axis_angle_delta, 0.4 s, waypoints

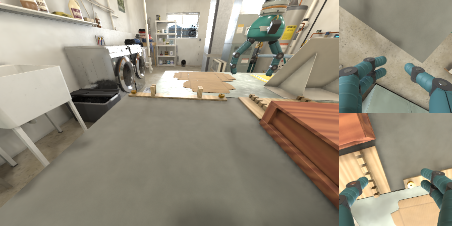R 405 -501 165, 0 1 -100, 75 66 0, 93, tips 0 -57 146, 12 51 146, -12 53 147. L 436 173 111, 0 0 -100, -100 8 0, 31, tips 0 25 146, 12 -23 146, -12 -24 147. Base. Head -30 32. Camera 186 -45 249, 73 -42 -53, -50 -87 0

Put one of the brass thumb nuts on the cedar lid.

right position: 5.0 -1.7 -2.2; rotation: -0.81 -0.05 0.58 0.5; gripper: 6.2; thumb: 0.0 1.2 0.0; index: 0.0 -2.0 0.0; middle: 0.0 -2.0 0.0
left position: 0.0 0.0 0.0; gripper: 3.1; thumb: 0.0 0.0 0.0; index: 0.0 0.0 0.0; middle: 0.0 0.0 0.0
base: 0.0 0.0 -0.1
head: 0.1 0.0
